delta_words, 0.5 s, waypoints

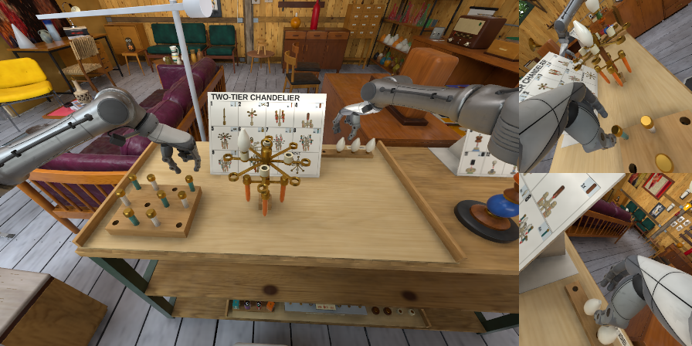R 339 420 695, 0 100 0, -46 0 89, 47, tips 13 19 134, 26 82 135, 7 82 135, -11 43 71. L -222 397 453, 0 100 0, -98 0 -22, 21, tips 14 -25 135, 16 -78 136, 7 -47 80, -11 -44 71. Base. Camera 1335, 0 68 74, 100 0 0

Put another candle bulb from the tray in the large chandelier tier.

R right 4 down 50 near 1 close 33t503514500i500485500m500485500r500500500 L right 0t500500500i500500500m500500499r500500500 B500500500
